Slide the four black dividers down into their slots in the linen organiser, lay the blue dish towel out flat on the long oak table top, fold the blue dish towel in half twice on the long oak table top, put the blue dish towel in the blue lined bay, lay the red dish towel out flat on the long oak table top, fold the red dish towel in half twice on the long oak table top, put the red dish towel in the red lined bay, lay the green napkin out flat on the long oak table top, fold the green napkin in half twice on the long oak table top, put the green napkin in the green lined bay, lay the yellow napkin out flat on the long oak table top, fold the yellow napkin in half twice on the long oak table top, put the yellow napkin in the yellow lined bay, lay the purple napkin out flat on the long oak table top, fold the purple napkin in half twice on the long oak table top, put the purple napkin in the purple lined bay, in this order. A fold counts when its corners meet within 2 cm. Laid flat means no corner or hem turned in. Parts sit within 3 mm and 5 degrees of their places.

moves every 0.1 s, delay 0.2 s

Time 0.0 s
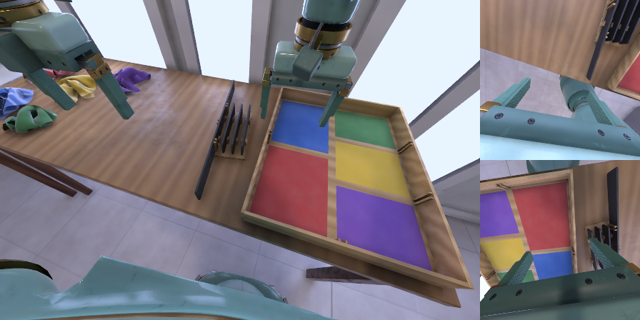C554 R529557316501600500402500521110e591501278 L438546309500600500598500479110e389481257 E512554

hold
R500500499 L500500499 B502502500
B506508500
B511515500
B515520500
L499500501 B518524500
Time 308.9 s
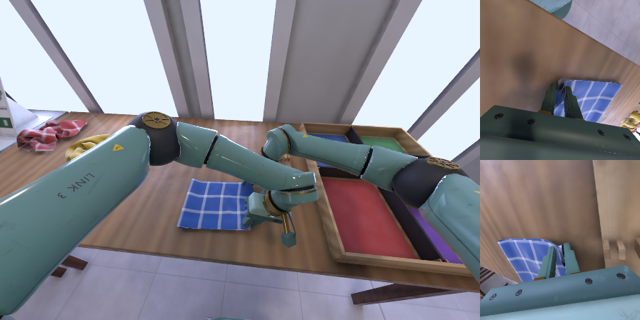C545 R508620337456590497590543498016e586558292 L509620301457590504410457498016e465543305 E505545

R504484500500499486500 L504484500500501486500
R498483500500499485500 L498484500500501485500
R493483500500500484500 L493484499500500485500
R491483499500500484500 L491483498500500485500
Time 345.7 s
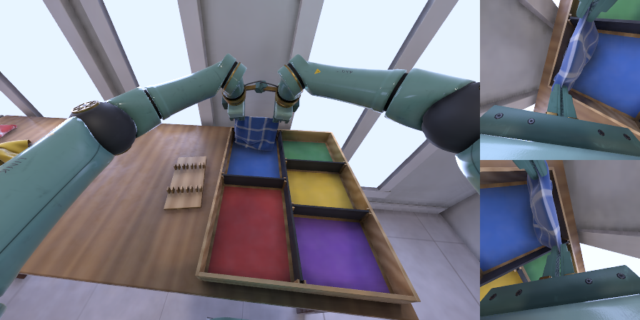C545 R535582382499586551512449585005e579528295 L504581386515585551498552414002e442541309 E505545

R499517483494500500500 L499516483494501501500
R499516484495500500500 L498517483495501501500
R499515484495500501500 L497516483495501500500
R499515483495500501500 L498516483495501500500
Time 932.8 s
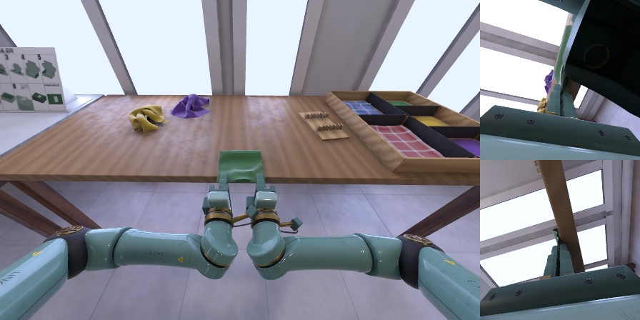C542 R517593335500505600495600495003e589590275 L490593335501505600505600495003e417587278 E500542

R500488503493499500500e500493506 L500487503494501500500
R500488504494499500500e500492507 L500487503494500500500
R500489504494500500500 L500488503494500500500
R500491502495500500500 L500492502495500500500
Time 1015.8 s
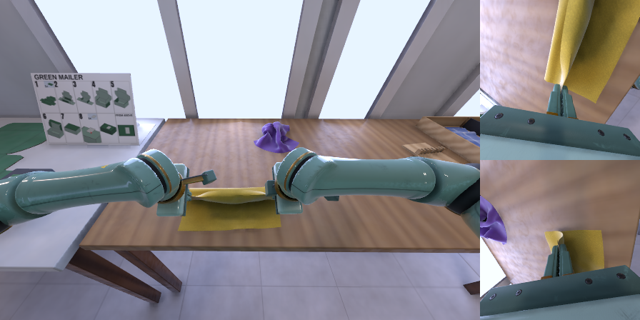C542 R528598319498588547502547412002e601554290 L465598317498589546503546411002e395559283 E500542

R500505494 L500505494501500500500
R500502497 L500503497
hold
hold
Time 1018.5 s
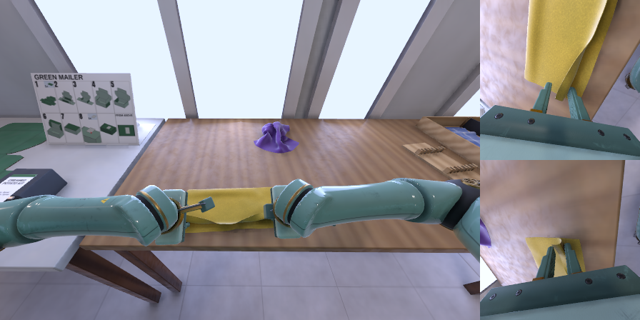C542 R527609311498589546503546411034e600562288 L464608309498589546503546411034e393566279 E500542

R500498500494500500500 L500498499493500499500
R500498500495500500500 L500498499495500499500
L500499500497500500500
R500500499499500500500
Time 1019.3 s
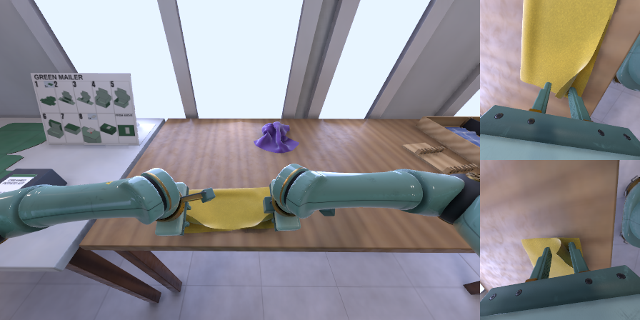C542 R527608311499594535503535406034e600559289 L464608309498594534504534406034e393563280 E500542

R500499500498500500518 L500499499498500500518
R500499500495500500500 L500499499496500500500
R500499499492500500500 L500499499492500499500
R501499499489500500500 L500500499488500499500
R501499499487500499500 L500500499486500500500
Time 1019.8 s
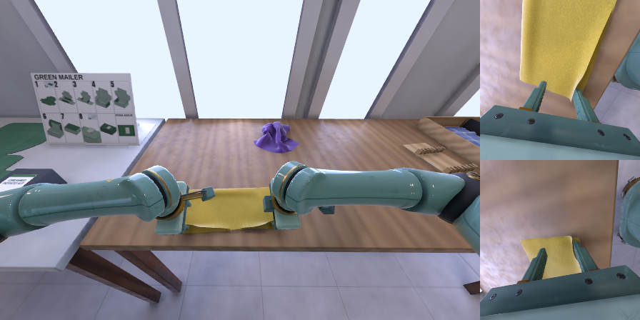C542 R527608311499595531503531405052e600559289 L464608309498595532504532405052e393562281 E500542

R501499498486500499500 L500499499486500500500
R500499497486500500500 L499498497486500499500
R500500497486500500500 L499499496486500499500
R501501495486500500500 L500501495486500499500
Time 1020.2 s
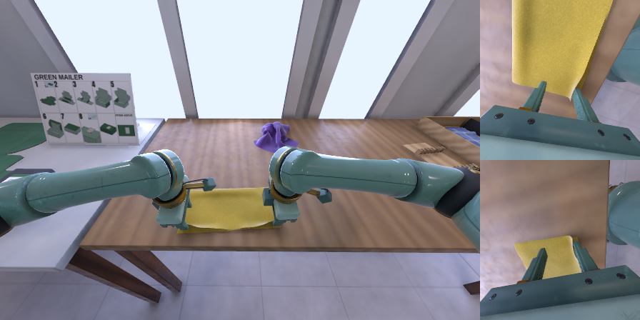C542 R527608311499599513504513401052e599556291 L464608308499599512504512401052e395560283 E500542

R501502493486500499500 L500502493487500499500
R501502491491500499500 L499501490492500500500
R501501488496500500500 L498501488496500500500
R501501486 L499501486
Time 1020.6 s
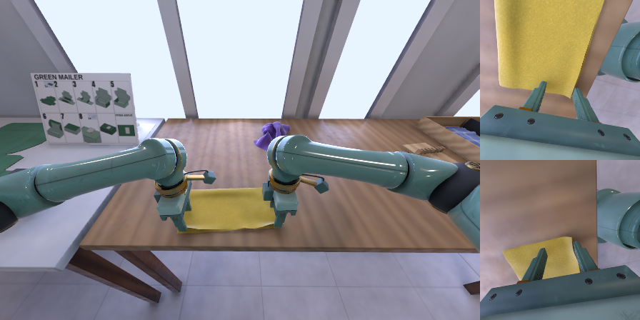C542 R527608309500600492504492400052e596555292 L463608306500600491504491400052e396558284 E500542

R501500487 L500501485
R500500487 L500500485e497504496
R500500487 L499500485
R500501488 L499501486
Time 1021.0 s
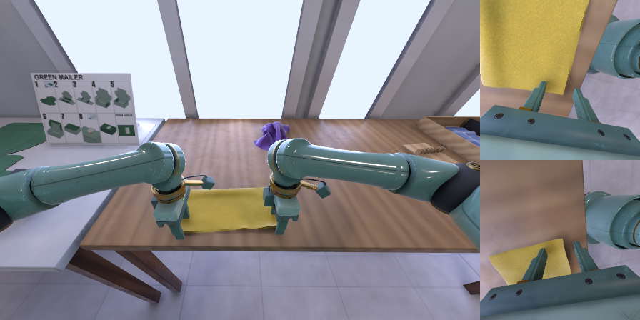C542 R528609303500599488504488401052e598555291 L463609301500599488504488401052e394558283 E500542

R500502490 L500502488
R500503493 L500502492
R500503496 L500503496
R500503498 L500503498
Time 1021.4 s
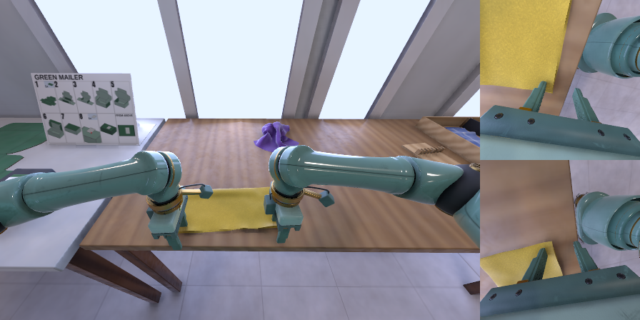C542 R528610299500599488504488401052e599555291 L463609295500599488504488401052e393560282 E500542

R500502499
hold
hold
R500500499 L500500499
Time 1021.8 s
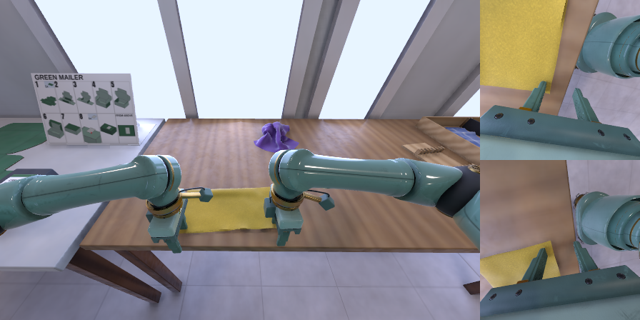C542 R528611298500599489504489401052e599556291 L463610294500599488504488401052e393560281 E500542

R500498500e500502500 L500498500
R500494501 L500494501
R500490502500500500500 L500490502
R500488507502500500500 L501488507502500500500
R500488513504500500500 L501488513504500500500
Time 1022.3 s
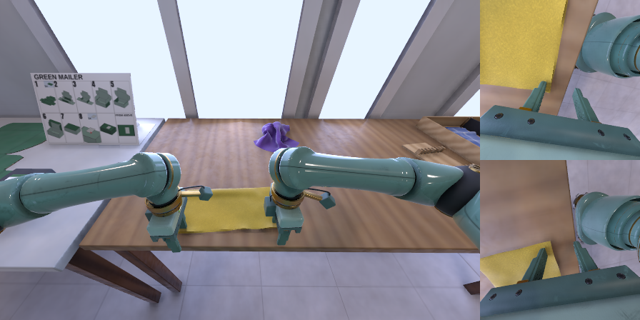C542 R528609298500599488504488401052e599556291 L463608294500599488504488401052e393559281 E500542

R499488517504500500500 L501488517505500501500
R498488518505500500500 L501489519505500501500
R498488518505500500500 L501489519505500500500
R498490517505500500500 L501490517505500500500
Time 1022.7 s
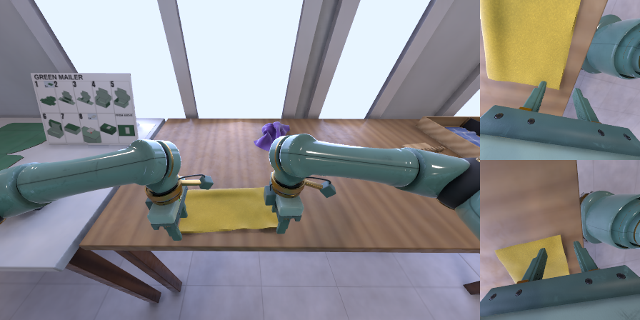C542 R527604304500600493503493400052e598552292 L463603300500600494504494400052e394556283 E500542

R499492513504500500500 L501492513504500500500
R500494508503500500500 L501495508
L501497503501500500500
R500499501
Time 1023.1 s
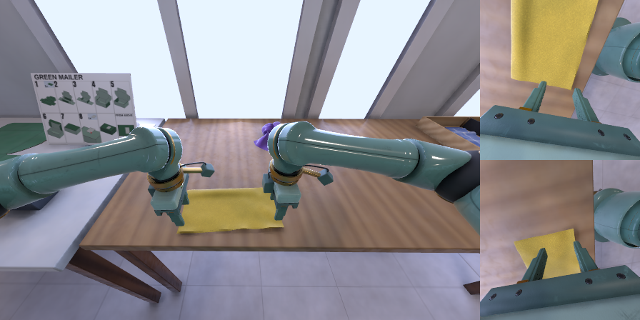C542 R527600311500600500504500400052e597549293 L464600307500600499504499400052e395553285 E500542

hold
hold
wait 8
R500501500500500500534 L501501501500500500534
R499502502 L502503503
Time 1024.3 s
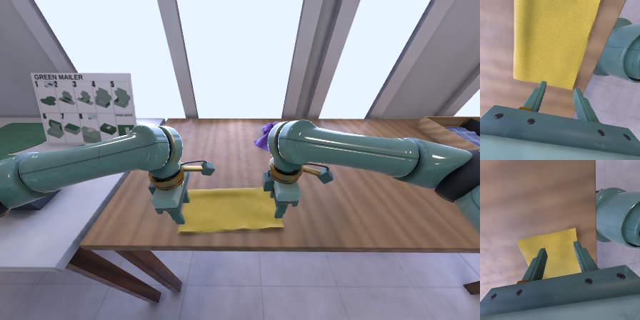C542 R527600311500600500504500400052e597549293 L464599308500600500504500400052e395553285 E500542

R498504504 L504505506
R497507506 L506506508
R497508507500499501500 L508507509
R497508508 L509507509501500500500
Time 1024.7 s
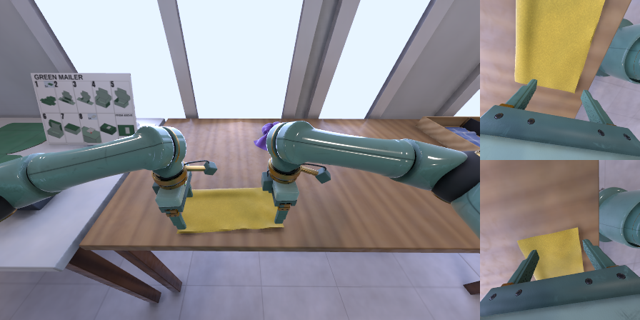C542 R526601313500600500504500400086e596550293 L465601310500600500504500400086e397554286 E500542

R497509508 L508507510
R497509508 L508508509
R498508507e495510500 L507508508
R498508505 L506507507
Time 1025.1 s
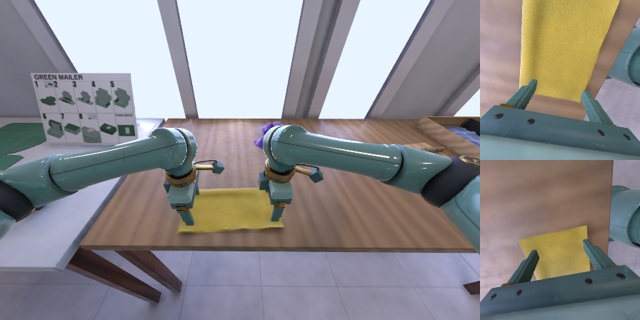C542 R525605317499600500504500400086e594553294 L469605314499600500504500400086e401556288 E500542

R499508503 L503507504
R500508501 L501508502e503510498
R500508500 L501508500
R500508500 L501508500
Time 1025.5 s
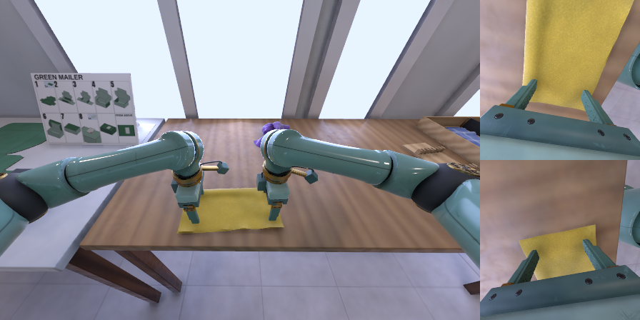C542 R524609319499600500504500400086e592557293 L471608317499600500504500400086e404559289 E500542

R500506499 L500506500
R500503499 L500504500
hold
hold
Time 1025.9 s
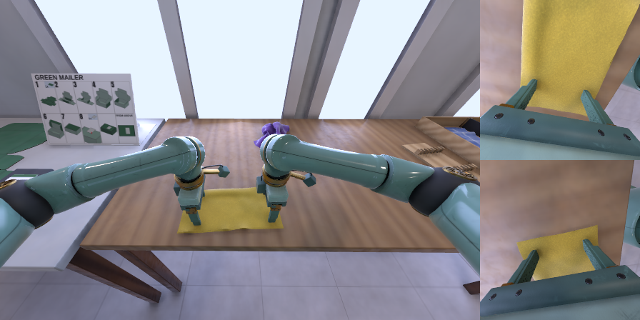C542 R524612319499600500504500400086e592559293 L471612317500600500504500400086e405563289 E500542

R500503499500499500500
R500503501500498500500 L500502499501498500500
R500503504500497500500 L501501498501496500500
R501503507500494500500 L502501496500494500500
R502503510500492500500 L503501494500492500500
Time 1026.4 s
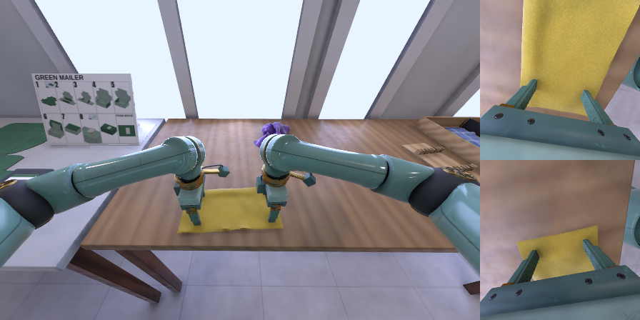C542 R524612319499600500506500400086e592559293 L471612317500600500505500400086e405563289 E500542

R502503512500491500500 L504501494501490500500
R501503513500490500500 L504501494501490500500
R500503513500489500500 L504501494500490500500
R500503512500489500500 L505501493500490500500
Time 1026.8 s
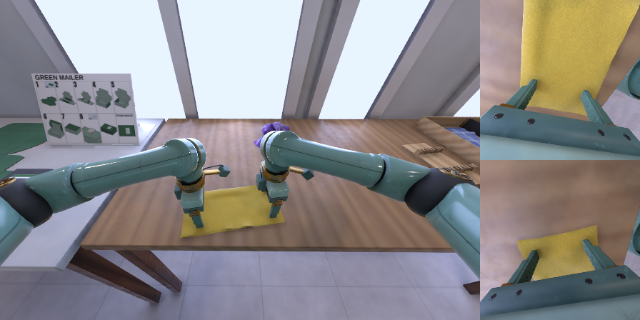C542 R525612323499600500516500401086e591560294 L472611315500600500516500401086e405562289 E500542

R500503511500490500500 L505501493500490500500
R499503511500490500500 L505501493500489500500
R499503511500490500500 L505501494501489500500
R499503511500490500500 L506501494501490500500
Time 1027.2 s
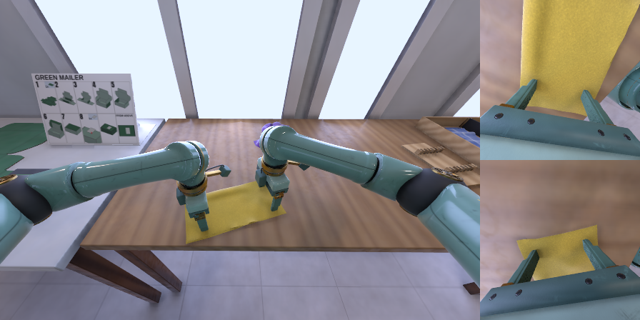C542 R524612328499600500531500405086e588561294 L474612312500600500531500405086e405561290 E500542

R498503510500490500500 L506501494500490500500
R498503510500490500500 L507502493500490500500
R498503510501490500500 L507501493500490500500
R498503509501490500500 L506501494500491500500
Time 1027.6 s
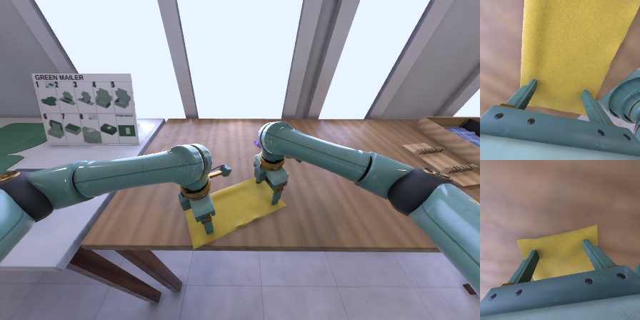C542 R524612333499600500545500411086e585562295 L476611310500600500545500411086e406559291 E500542

R499503507500493500500 L505501496500493500500
R499503505500496500500 L503501497500495501500
hold
R500503501
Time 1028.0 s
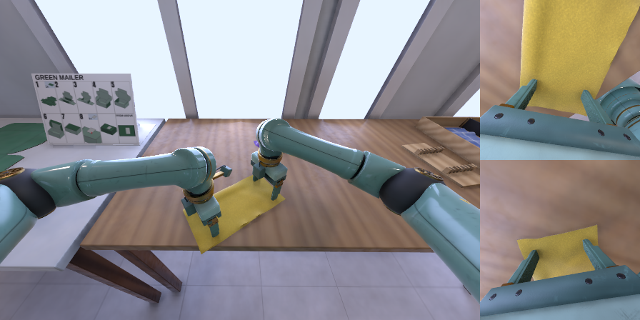C542 R523612337499600500556500417086e583562296 L479612307500600500556500417086e408558292 E500542

R500503501500499500500
hold
R500503500
hold
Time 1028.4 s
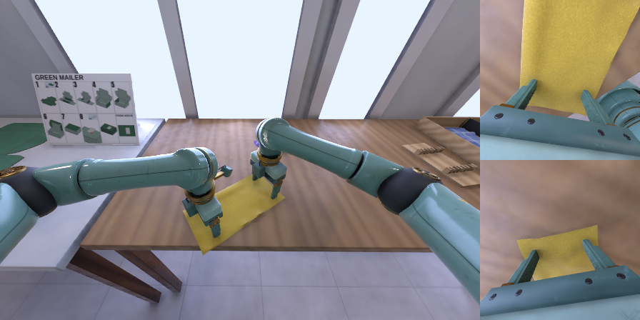C542 R523612337499600500558500419086e582562296 L479611307499600500558500418086e408558292 E500542

R499503501500499500500 L501501499501498500500
R498503503500497500500 L503501498501497500500
R498503505500494500500 L505501497500494500500
R497503507500492500500 L506501496500492500500
R496503508500491500500 L507501495500491500500e506501503
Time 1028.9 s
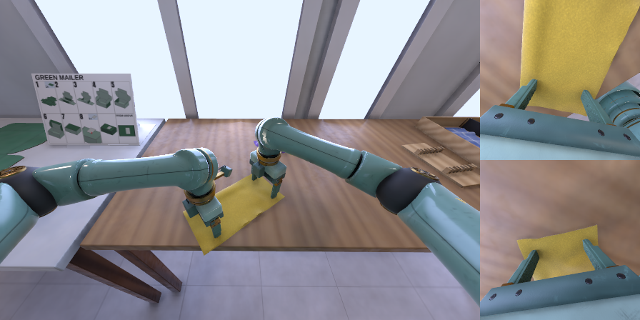C542 R522612338499600500560500420086e581562296 L480611307500600501559501420086e409558292 E500542

R495503508500490500500 L508501494500490500500e507501503
R495503507500490501500 L508501494500490500500e508499504
R495503507500490501500 L508501494500490501500e508498504
R495502507500490500500 L509501494500490501500
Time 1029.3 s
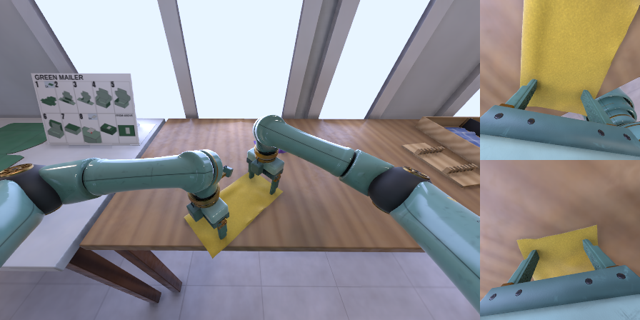C542 R521612341499600500570500428086e578563297 L483611305500600500570500428086e411557294 E500542

R495502507501490500500 L509501495500490500500
R494502506501490500500 L509502495500490500500
R493502505500490500500 L509502495501490500500
R493502505500490500500 L509502495501490500500
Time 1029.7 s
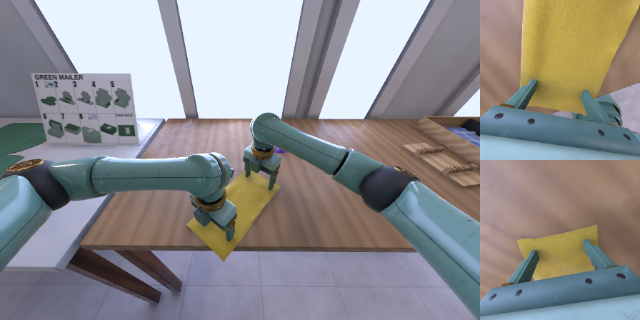C542 R519612344499600500580500439086e574563297 L486611302500600500580500439086e414556295 E500542

R493502504501489501500 L509502495500490500500
R493502504501489501500 L509502495500490501500
R493502504500490500500 L509502495500490501500
R493502504500490500500 L510501496500490500500
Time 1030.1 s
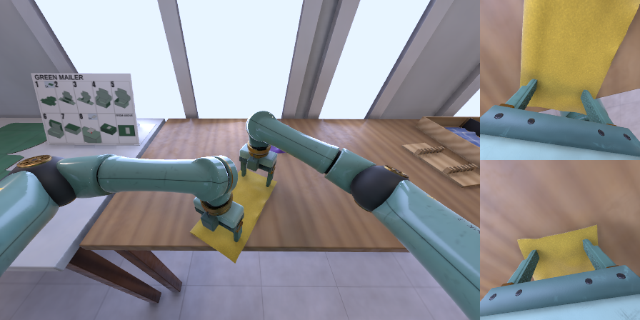C542 R516612346499600500588501452086e570563298 L490611300500600500588500452086e418555297 E500542

R492502503500490501500 L510501496500490500500
R492502502500490501500 L510501496500490501500
R492502501500490500500 L511501495500490501500
R492503501501490500500 L511502496500490500500
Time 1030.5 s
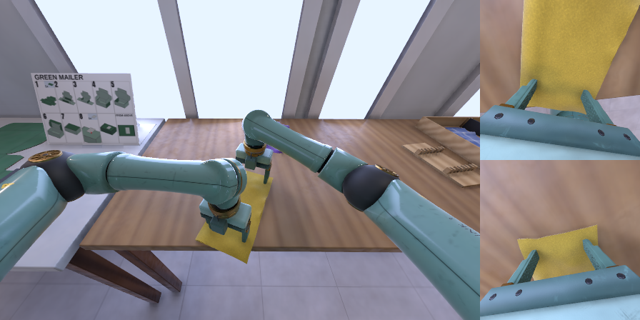C542 R513612348499600499594501466086e565563298 L494611299500600500594500465086e422553298 E500542

R491503501501490501500 L510502496500490500500
R491503500500490501500 L510502496500490500500
R491503500500490500500 L510502497500490500500e511501502
R491503499500490501500 L510501498500490501500e512501502
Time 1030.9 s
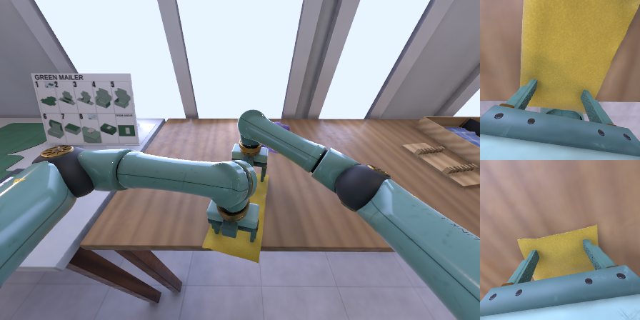C542 R510612349499600500598501480086e561563298 L499611297500600500598500480086e427552300 E500542

R491503498500490501500 L510501497500490500500
R493502496500492501500 L509501496500492500500
R494502495500494501500 L506501495500494500500
R497502494 L504501494
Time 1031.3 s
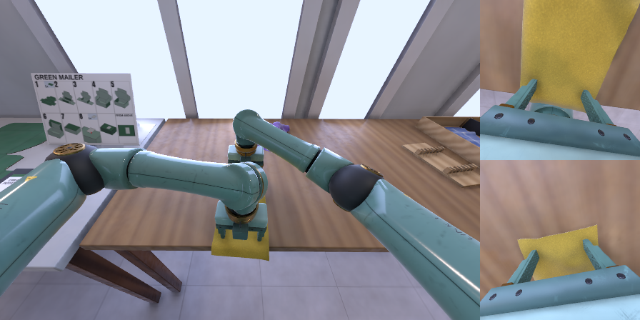C542 R506612348500600500600500495086e558562298 L503611296500600500600500494086e431552300 E500542

R499502494 L502501495
L500501496
hold
L500501499
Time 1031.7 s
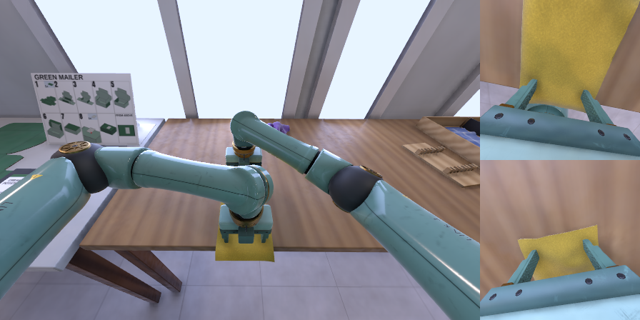C542 R505612346499600500600501500086e559563298 L505611294500600500600500500086e433551301 E500542

hold
R499502499499500500490 L500501499500499501490
R499500499499500500490 L499499499500499501490
R500497499500500501490 L499496499500500500490
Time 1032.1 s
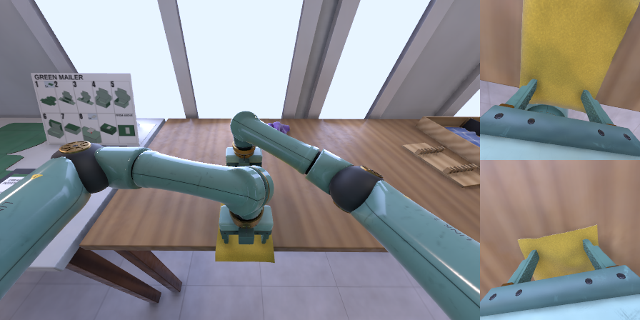C542 R505612346500600500600500500086e559563298 L505611294500600500600500500086e433551301 E500542

R500491499 L499490500500500500490
R501485499 L499485500500501500500
R503482501500503500500 L497484503500503500500
R506483504500507500500 L495485507500506500500
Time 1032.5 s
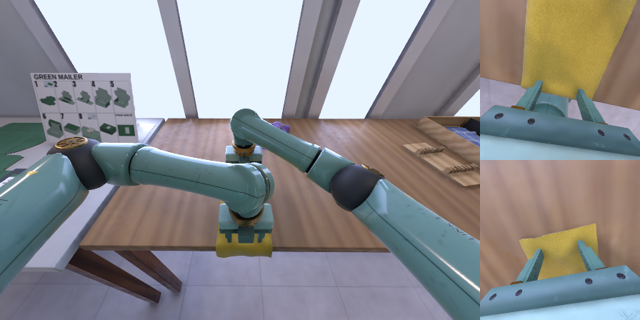C542 R505609346499600500600501501066e559562298 L505608293500600501600500500066e433549301 E500542

R511485508499511500500 L491487513500511500500
R515486510499515500500 L488488518500516500500
R517487511500518500500 L486489519500518501500
R518487511500518500500 L485489519500518501500e486503497
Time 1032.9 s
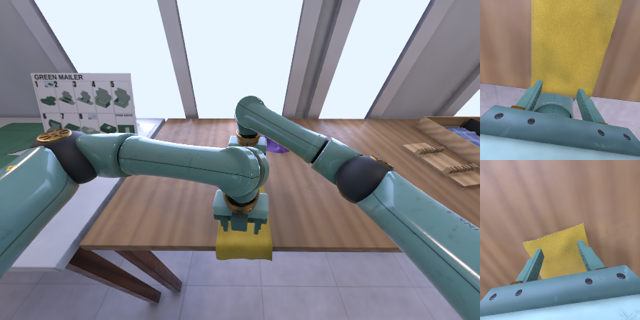C542 R509602349499600499599501488066e561558299 L502602298500600500599500487066e430545301 E500542

R517488511500518500500 L485487520500518500500
R516488511500518500500 L485487521500518500500
R513490509501518501500 L487488522501517502500
R509491507502517502500 L489490524503516503500
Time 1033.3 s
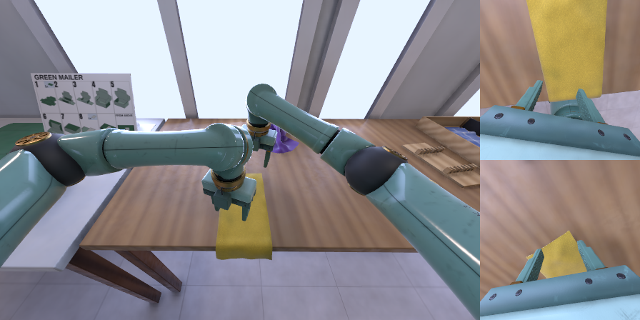C542 R516597354499600500592501461066e564553300 L495597307500600500592500460066e424545299 E500542

R506492505503516504500 L492492526505516503500
R503493504504516505500 L492493528506516504500
R502494503505516505500 L492493530506516505500
R502494502505516506500 L492493530506516504500e503506500
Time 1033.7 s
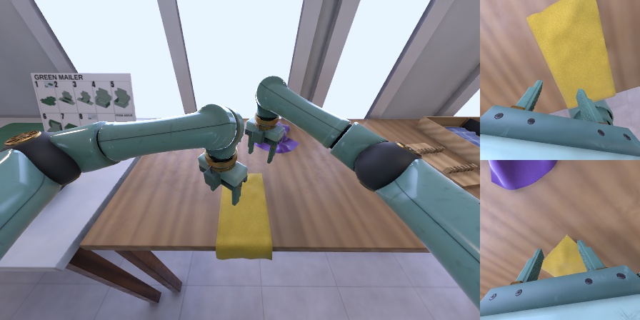C542 R520593357495600504579507439066e568551301 L491593318497600505579506439066e422545299 E500542

R501494501504516506500 L492494530507516504500e503509500
R501495502504516505500 L492494529507516504500e503508500
R500495502505516505500 L494494529507516504500e504507500
R499495502505516506500 L495494529507516504500e505508500
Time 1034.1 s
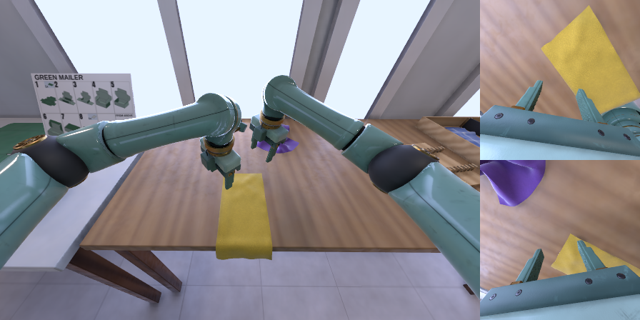C542 R520591358488598513560517422066e574552300 L487590332493599515561516422066e423546299 E500542

R499496502506516505500 L497494527508515504500e504510500
R497496502507516504500 L499496525509515503500
R496497502508515504500 L500497523510514502500
R495497502509514503500 L502498521511514502500
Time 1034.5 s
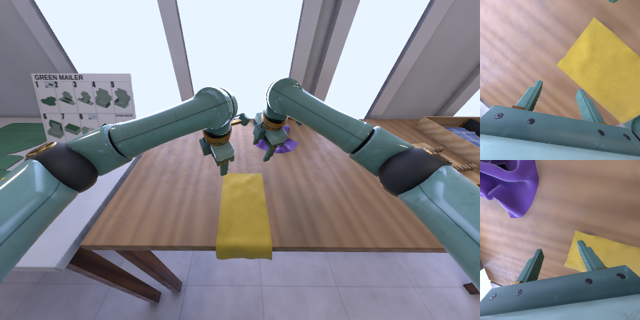C542 R520589360486596525538529412066e579553299 L485588344492596527539528412066e425550299 E500542

R495497502510515503500 L504498521511514502500
R494497502510515503500 L505498521511514501500
R494498501509514502500 L505498520510513501500
R494499501508513502500 L504498518510512501500
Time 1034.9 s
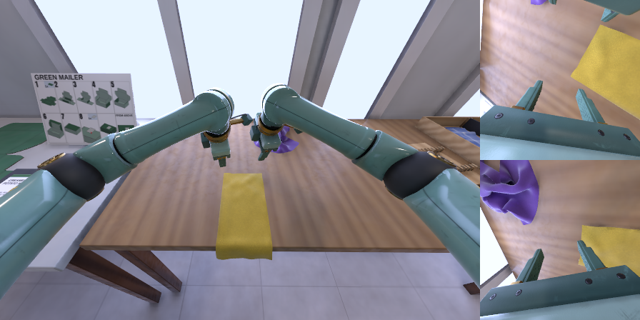C542 R518588361488590541515543411066e582554298 L486587354497591542519542411066e426555298 E500542

R496499501506510502500 L503498514508510500500
R497499500504506501500 L503498509505506500500
L502499503503503500500
R499499499501501500500
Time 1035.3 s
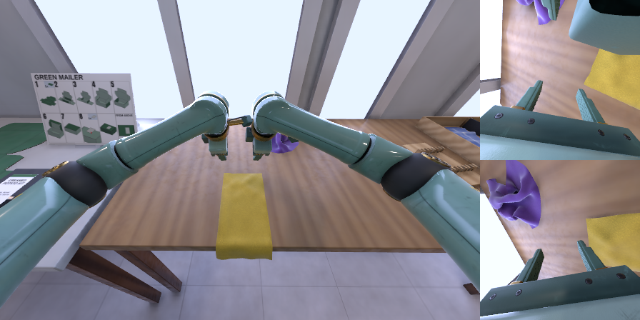C542 R516588362494585552498552415066e581555298 L488587361503585552504552415066e425559297 E500542

hold
hold
B499500500
L500499500 B492500500
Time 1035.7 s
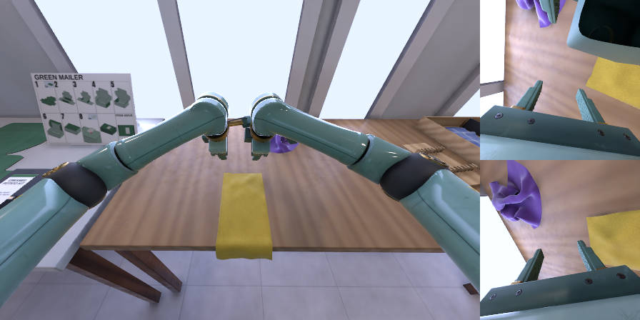C542 R515588361495584553497553415066e580555298 L488587362504584554502554416066e425560297 E500542

B480499500
L500497497500500500500 B468498500
B456497501
B447497501
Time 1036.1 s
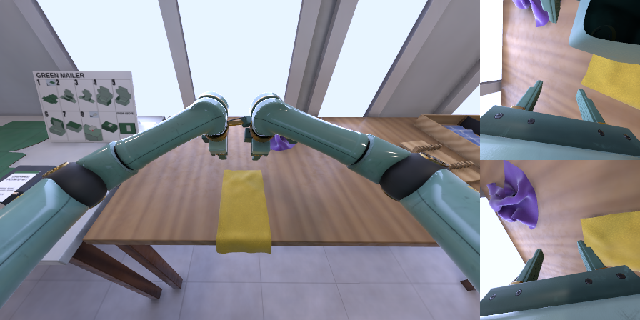C542 R515588361495585553497553415066e580555299 L488587362504584553503553415066e425560298 E500542

R500499498 B442497501
B440497501
B441497500
B447497500
